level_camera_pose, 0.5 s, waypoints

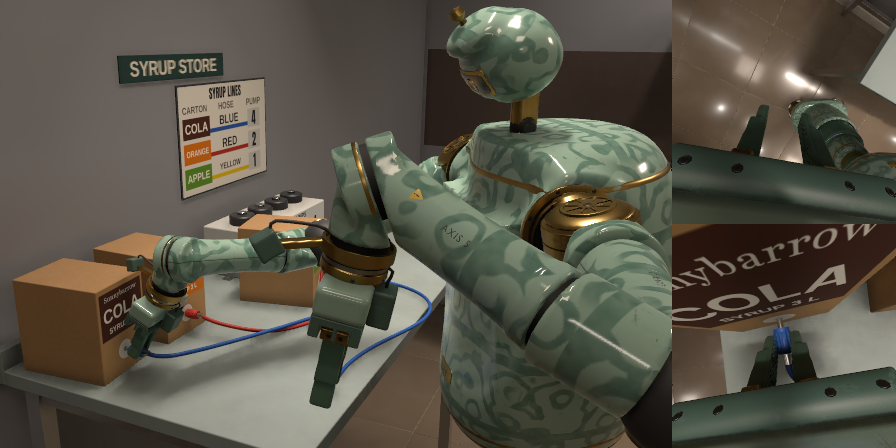R -356 548 1077, -44 88 15, 34 1 94, 16. L -7 326 571, -20 98 5, 17 -1 98, 35. Base. Camera 1460, 0 28 96, 100 -1 0
R411637519456588515534501594016 L498581393480598505517499598035 B500500500

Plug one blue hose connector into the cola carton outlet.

R406637521455588515534501594000 L498582393480598504517499598035
